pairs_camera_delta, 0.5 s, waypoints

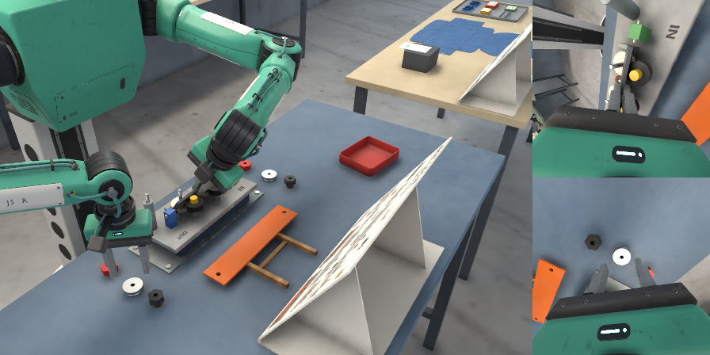R -260 171 898, 1 82 57, -99 9 -11, 50. L -146 22 1040, -45 50 74, 69 72 -7, 5. Base. Camera 713, -1 -82 -57

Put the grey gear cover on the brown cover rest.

R: position x=+0 y=+0 z=+0 rotation rx=-0.1 ry=+0.0 rz=+0.0 | L: position x=+5 y=-14 z=-15 rotation rx=-0.1 ry=+0.0 rz=+0.0 grip=-5 | base forward=+0 left=+0 turn_left=+0.0
